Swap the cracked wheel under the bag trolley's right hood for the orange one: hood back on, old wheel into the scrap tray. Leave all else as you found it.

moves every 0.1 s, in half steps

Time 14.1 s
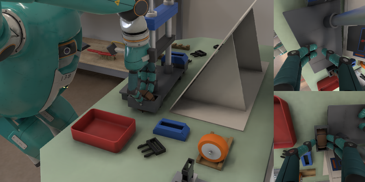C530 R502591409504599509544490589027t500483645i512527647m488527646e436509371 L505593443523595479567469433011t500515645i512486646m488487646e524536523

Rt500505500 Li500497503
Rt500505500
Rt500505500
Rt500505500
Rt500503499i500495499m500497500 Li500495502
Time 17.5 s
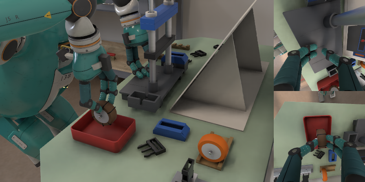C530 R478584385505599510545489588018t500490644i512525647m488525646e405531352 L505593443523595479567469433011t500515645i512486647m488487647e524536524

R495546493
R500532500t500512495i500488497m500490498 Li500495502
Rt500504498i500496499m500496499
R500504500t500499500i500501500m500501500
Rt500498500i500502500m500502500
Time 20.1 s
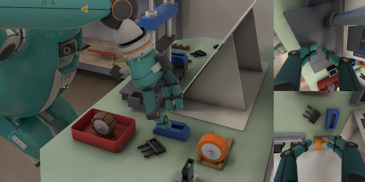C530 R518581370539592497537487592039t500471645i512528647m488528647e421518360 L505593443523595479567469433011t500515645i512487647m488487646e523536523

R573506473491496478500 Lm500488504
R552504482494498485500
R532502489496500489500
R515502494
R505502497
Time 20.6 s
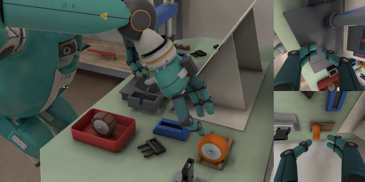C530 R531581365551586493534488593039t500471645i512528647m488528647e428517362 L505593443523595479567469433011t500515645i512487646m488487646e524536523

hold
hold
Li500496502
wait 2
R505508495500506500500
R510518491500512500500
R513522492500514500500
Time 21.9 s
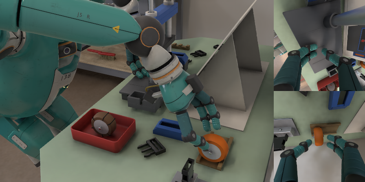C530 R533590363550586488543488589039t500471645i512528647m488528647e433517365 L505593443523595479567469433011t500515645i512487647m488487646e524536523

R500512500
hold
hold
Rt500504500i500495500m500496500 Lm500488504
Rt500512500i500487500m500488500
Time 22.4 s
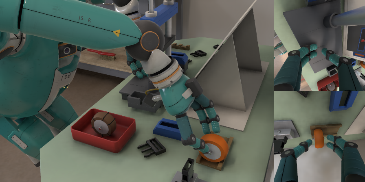C530 R533591363550586488543488589035t500473645i512526647m488526647e433517365 L505593443523595479567469433011t500515645i512487647m488487647e524536524

Rt500512500i500487500m500488500
Rt500502499i500498499m500498499 Li500496501
Rt500508497i500493497m500494498
Rt500516493i500488495m500489496
Rt500521491i500483494m500484494
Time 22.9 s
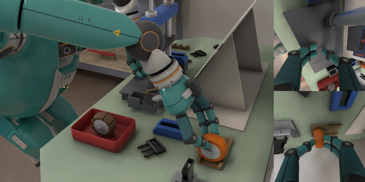C530 R533591363550586488543488589019t500482645i512518646m488518646e433517365 L505593443523595479567469433011t500515645i512486647m488487647e524536524

hold
hold
R502474500m500485495 Li500497501
R501446506502500502500 Lm500488503
R487436528507500507500t500519492
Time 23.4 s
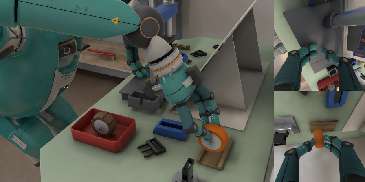C530 R533584365549587489543487589018t500482644i512517646m488518646e432516365 L505593443523595479567469433011t500515645i512486647m488487647e524536524

R469440554514498514500
R455452578519496521500
R448468593520494524500
R446484595520496526500
R445496588520496526500
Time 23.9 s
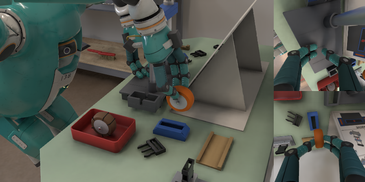C530 R519574387531595506544480588018t500482644i512517646m488518646e429512366 L505593443523595479567469433011t500515645i512487646m488487646e524536523

R444504580521496522500
R443510574519496521500
R445516566517496519500
R452516559516496517500 Lm500487504
R465512543512498514500
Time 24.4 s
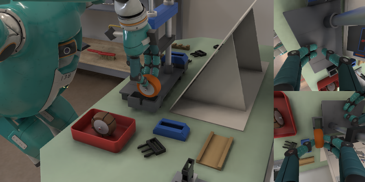C530 R504577406514597521545474586018t500482644i512517646m488518646e427512366 L505593443523595479567469433011t500515645i512487646m488487646e524536523

R478508525509498510500
R490506511
hold
hold
R500500500
Li500497502
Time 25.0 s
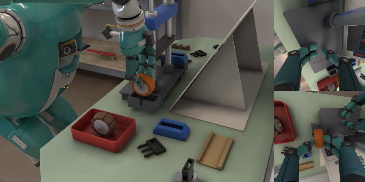C530 R502578409511596524545473585018t500482644i512517646m488518646e427512365 L505593443523595479567469433011t500515645i512486646m488487646e524536523

hold
hold
R504514501
R504528503
R503532505498500502500
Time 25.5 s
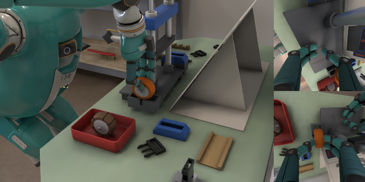C530 R502582409511596524545474586018t500482644i512517646m488518646e428512366 L505593443523595479567469433011t500515645i512487647m488487646e524536523

R503530505496500501500
R503524505496500501500
R502516502495500503500
R502512502495500503500
R504512503493500503500
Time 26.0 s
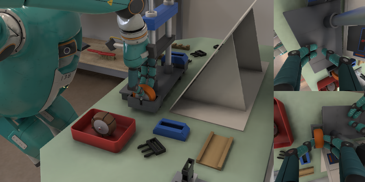C530 R503587410509598519545479587018t500482644i512517646m488518646e431511368 L505593443523595479567469433011t500515645i512487647m488487646e524536523

R504514503493500503500i500485495m500484494
R502512502
R502512500496500501500
R502512500496500501500
R502508500498500502500
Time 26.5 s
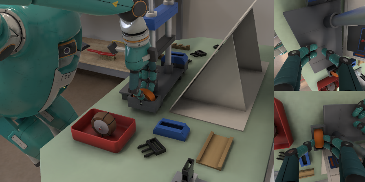C530 R503590411507599515546483587018t500482645i512517646m488517646e435510370 L505593443523595479567469433011t500515645i512487647m488487646e524536523

R502504500
hold
Lm500487505
Rt500514494i500489496m500488495
Rt500505499i500496499m500496499
Rt500499500i500501500m500501500
Rt500498500i500502500m500502500 Li500496501
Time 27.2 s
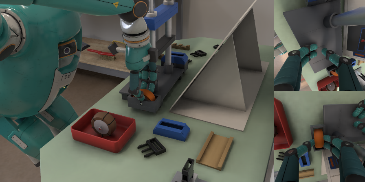C530 R503590411507599515546484588021t500480645i512518646m488519646e435510370 L505593443523595479567469433011t500515645i512487647m488487647e524536524

Rt500497500i500503500m500503500
Rt500497500i500504500m500504500
Rt500497500i500503500m500503500 Lm500487504
hold
Ri500502500m500501500
Rt500499500m500501500
Rt500499500i500502500m500502500
hold
Rt500499500
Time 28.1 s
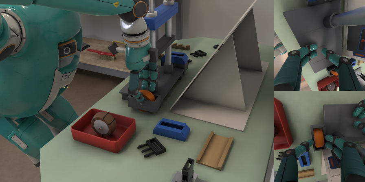C530 R503590411507599515546484587032t500475645i512524646m488524646e435510370 L505593443523595479567469433011t500515645i512486647m488487647e524536524

Li500497500
Lm500487503
R500498498
R499484492502496498500
R501472484507488495500 Li500498501
R505476470503468496500
R511486457494450497500
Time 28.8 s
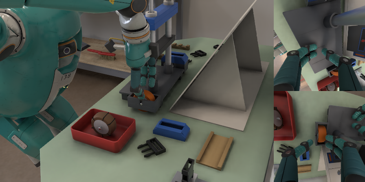C530 R503586406507598518529481594032t500475645i512524646m488524646e432512368 L505593443523595479567469433011t500515645i512486646m488487646e524536524

R516496454490436496500 Lm500486504
R520502453490428496500t500495500i500505500m500505500 Li500499502
R525506459490426496500t500486500i500513500m500513500
R530508466488426496500t500479500i500521500m500521500 Lm500486505
R531510471488426496500t500475500i500525500m500525500
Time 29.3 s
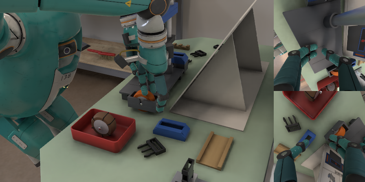C530 R509586395500599511464490593062t500459645i512539647m488539647e437514369 L505593443523595479567469433011t500515645i512487647m488487646e524536523

R529512470488426496500i500519500m500519500
R529512472488428496500
R529512474490432496500t500496500
R526510478492442497500 Li500497501
R520508479492454497500 Lm500487504
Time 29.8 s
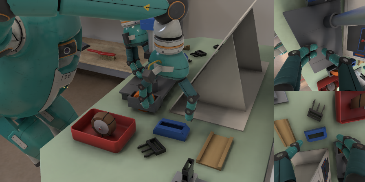C530 R517589388499600502417499555091t500445645i512554647m488554647e445517371 L505593443523595479567469433011t500515645i512487647m488487647e524536524

R512506486494468499500
R508504491496482499500
R503502496498492500500
hold
hold
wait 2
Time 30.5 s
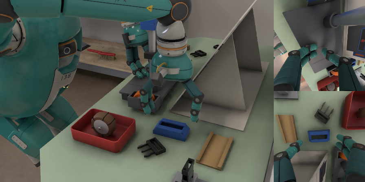C530 R518590386500600499410500544092t500445645i512554647m488554647e446517372 L505593443523595479567469433011t500515645i512487647m488487647e524536524

R502520500
R502538500500498500500 Li500496501
R502546500
R500544502
R500538500e503518492
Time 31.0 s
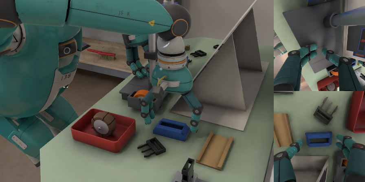C530 R518598386500600499410500544092t500445645i512554647m488554647e448520372 L505593443523595479567469433011t500515645i512487647m488487646e524536524

R502528498e503518492
R500514498e501512494
R500504500e500504498
Lm500487505
Rt500508500i500496500m500496500
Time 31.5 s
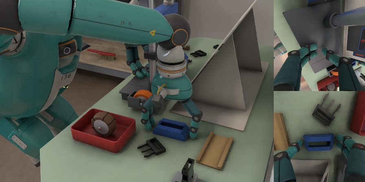C530 R518602386500600499410500544092t500445645i512554647m488554647e448522370 L505593443523595479567469433011t500515645i512487647m488487647e524536524

Rt500515500i500488500m500488500
Rm500488500
Rt500507500i500488500m500488500
Rt500498500i500497500m500497500
Rt500508500i500491500m500491500
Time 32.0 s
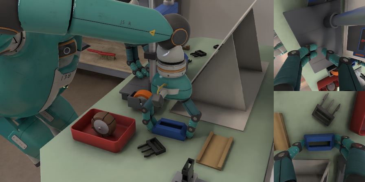C530 R518602386500600499410500544077t500452646i512547647m488547646e448522370 L505593443523595479567469433011t500515645i512486647m488487647e524536524

Rt500520498i500485499m500485499 Lm500486504
Rt500523497i500483499m500483499
Rt500526496i500479498m500479498 Li500497501
Ri500478498m500478498
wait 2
R499474504
R496444510
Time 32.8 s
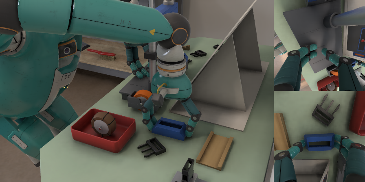C530 R517600386499600499410500544074t500454646i512545647m488545646e448522371 L505593443523595479567469433011t500515645i512486647m488487647e524536524

R486426522502500498500 Li500498501
R474426536
R461452554504502499500
R450482571504502499500
R454500570504500499500
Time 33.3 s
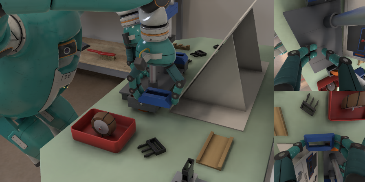C530 R509585399501600501410501545074t500454646i512545647m488545646e440515369 L505593443523595479567469433011t500515645i512486647m488487647e524536524

R467504564
R478504549
R486502536
R493502519
Li500499501
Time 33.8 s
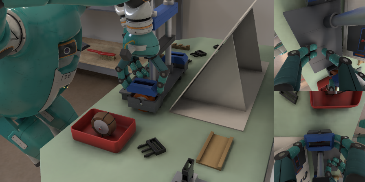C530 R503586411502600502410501544074t500454646i512545647m488545646e439513370 L505593443523595479567469433011t500515645i512486647m488487647e524536524

R502502500 Lm500486503
hold
hold
hold
R502508500495502503500
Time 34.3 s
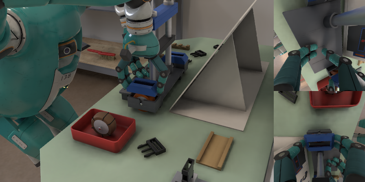C530 R503586411501600502410500544074t500454646i512545647m488545646e440513370 L505593443523595479567469433011t500515645i512487647m488486646e524536523

R504516503493502505500
R504520503 Li500497501m500487504
R502520500
R502518500 Lm500487505
R502514500
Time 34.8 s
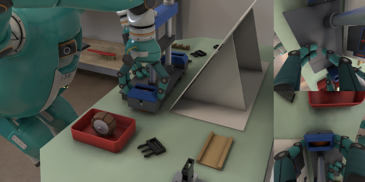C530 R503591411499600500411500545074t500455646i512546647m488546646e443513372 L505593443523595479567469433011t500515645i512487646m488486646e524536523

R502510500
Li500497501
hold
hold
R502500500 Li500496501
R502494500
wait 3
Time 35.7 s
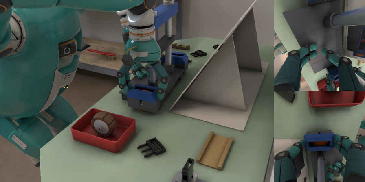C530 R503590411500600500411500545074t500455646i512546647m488546647e442513372 L505593443523595479567469433011t500515645i512487646m488487646e524536524

R504498501
R504500501t500519498i500484499m500484499
Rt500507500i500494500m500494500
Rt500499500i500501500m500501500
Rt500498500i500502500m500502500
Rt500497500i500503500m500503500
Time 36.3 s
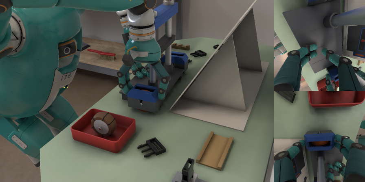C530 R503590411500600500411500545078t500452646i512548647m488548647e443513372 L505593443523595479567469433011t500515645i512486646m488487647e524536524

Rt500496500i500503500m500503500 Li500497501
Rt500493500i500506500m500506500
Rt500495500i500504500m500504500
Ri500502500m500502500
hold
R498498498 L500510502
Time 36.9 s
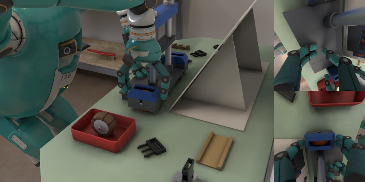C530 R503590412500600500411500545089t500446646i512553647m488553647e443513372 L505593443523595479567469433011t500515645i512486646m488487646e524536524

R495476491 L495486507
R489452482 L489460516502500500500i500498501
R472438461502500498500 L481436540507502509500i500501500m500493502
R452438444505500497500t500496500i500503500m500503500 L474428559511504522500i500502499m500508497
R449448441505500497500t500489500i500512500m500512500 L473434565512502524500i500502499m500511496
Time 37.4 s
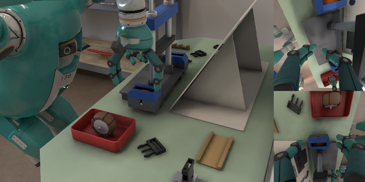C530 R497578403501600502411500545090t500446646i512553647m488553647e431513366 L501581451515597483568477431017t500515645i512485647m488476650e523530529

R456460448504500499500t500479500i500520500m500520500 L478446561513502522500t500504500i500497499m500506496
R468472460t500484500i500514500m500514500 L484462546509502518500t500512500i500488500m500493498e497480532
R480482474502500500500t500492500i500510499m500510499 L487476528506502511500t500520500i500480500m500482499e497484520
R490492488t500497500 L493488515t500524500i500477500m500477500e499494508
L497496506502500502500t500517500i500483500
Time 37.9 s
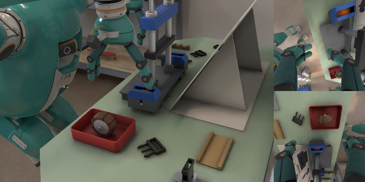C530 R489571394503600505411500545126t500426646i512573646m488573646e420517360 L497572461502599489569491428046t500533646i512469647m488469647e523526537

Rt500498499i500501500m500501500
hold
hold
hold
hold
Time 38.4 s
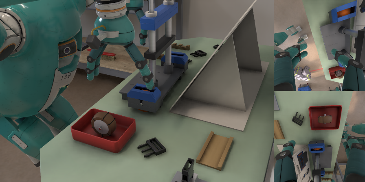C530 R489571394502600504411500545126t500425645i512574646m488574646e420517360 L496572462501599489569491429065t500542646i512460647m488459647e523526537

hold
hold
hold
hold
hold
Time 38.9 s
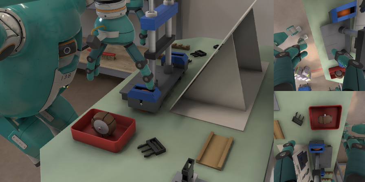C530 R489571394502600504411500545126t500425645i512574646m488574646e420517360 L496572462501599489569491429065t500542646i512460647m488459647e523526537

done
